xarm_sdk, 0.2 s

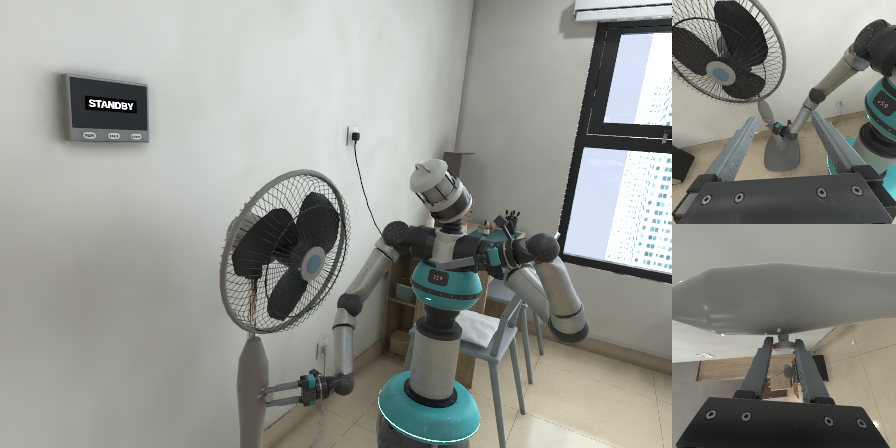R 527 -316 520, 74 -67 -10, 1 16 -99, 31. L 340 104 988, -1 -92 -40, -99 6 -12, 80. Camera 1396 420 1310, -83 -52 -22, -55 84 7
right.set_servo_cartesian([526.7, -315.9, 520.2, -95.8, 6.9, -133.0])
right.set_gripper_position(333)
left.set_servo_cartesian([340.0, 104.1, 987.9, -163.2, -65.6, -108.7])
left.set_gripper_position(850)

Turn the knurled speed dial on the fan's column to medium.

right.set_servo_cartesian([526.2, -316.6, 518.2, -90.8, 13.9, -132.6])
right.set_gripper_position(243)
left.set_servo_cartesian([340.3, 103.9, 987.6, -163.2, -65.6, -108.6])
